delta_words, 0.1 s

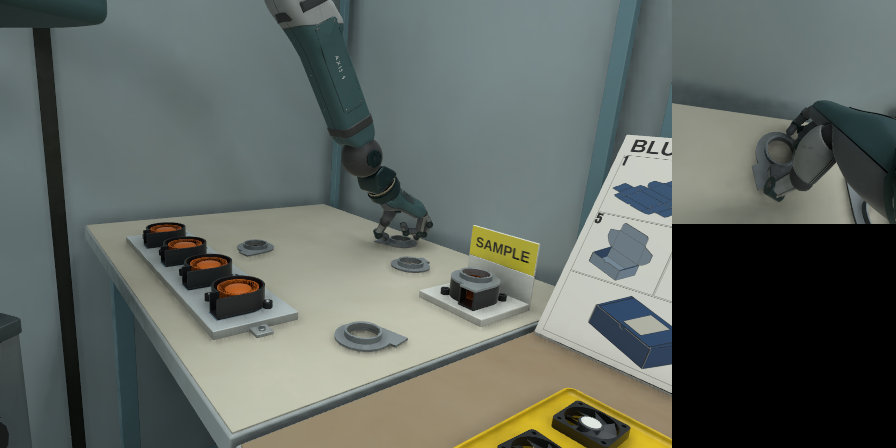R 154 276 992, -4 93 37, 99 -2 15, 35, tips 15 12 111, 15 81 112, 6 44 74. Base. Camera 286, 1 24 97, 100 -5 0

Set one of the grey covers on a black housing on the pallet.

R down 4 tipaway 0 open 1t500500500i500500500m500500500 B500500500
